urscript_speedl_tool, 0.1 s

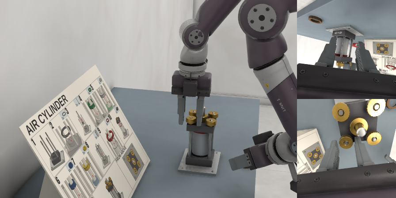R 112 492 1173, 0 100 0, 98 0 -19, 35. L 231 553 1061, -43 58 69, -85 0 -53, 42. Base. Camera 633, 0 35 94, 100 -1 0

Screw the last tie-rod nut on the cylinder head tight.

speedl(in_tool([0.000, 0.003, -0.002, 0.00, 0.00, -0.26]), a=5) # right
rq_move(161) # right
speedl(in_tool([0.000, 0.000, 0.000, 0.00, 0.00, 0.00]), a=5) # left
rq_move(141) # left
set_base([0.000, 0.000, 0.00])
